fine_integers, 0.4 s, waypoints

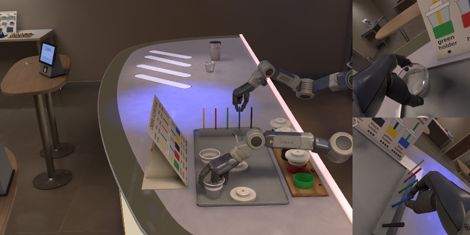R 631 -286 146, 7 0 -100, 100 2 7, 0, tips 15 38 125, 16 56 126, 6 44 69, -10 40 61, -21 39 56. L 805 268 71, 21 -10 -97, -94 -28 -17, 79, tips 15 0 125, 24 -97 125, 6 -92 126, -10 -40 60, -21 -39 55. Base. Camera 905 1629 917, 2 -92 -39, -100 -1 -4
63051,-28638,14552,21674,22024,857,0,1515,3775,12473,1591,5618,12608,631,4379,6901,-956,4014,6127,-2071,3947,5591,80541,26790,7061,-24540,18563,-3588,7916,1457,-45,12489,2421,-9706,12524,618,-9216,12556,-978,-4006,6015,-2111,-3919,5453,0,0,0

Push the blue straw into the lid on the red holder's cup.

62667,-27940,19978,21602,22159,736,25,1605,4592,12242,1704,4789,12350,633,4383,6519,-953,4109,5844,-2081,3951,5318,77360,26340,11450,-24445,18686,-3607,6314,1501,-594,12492,2390,-9114,12625,619,-9145,12554,-986,-4021,5864,-2118,-4033,5291,-21,-4,-1
